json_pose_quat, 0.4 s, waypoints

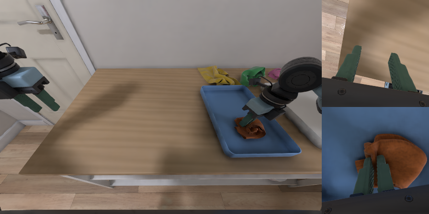R 469 -326 790, -3 8 -100, 32 -94 -8, 8. L 461 361 891, 0 0 -100, 8 -100 0, 45. Base. Head 0 49. Camera 240 0 1143, 66 0 -75, 0 -100 0
{"right": {"position": [0.469, -0.326, 0.790], "rotation": [0.040, -0.986, -0.164, 0.007], "gripper": 0.008}, "left": {"position": [0.461, 0.361, 0.891], "rotation": [0.001, 0.999, 0.042, 0.000], "gripper": 0.045}, "base": [0.000, 0.000, 0.000], "head": [0.000, 0.849]}

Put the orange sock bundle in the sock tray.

{"right": {"position": [0.471, -0.333, 0.789], "rotation": [0.040, -0.986, -0.160, 0.007]}, "head": [-0.001, 0.848]}
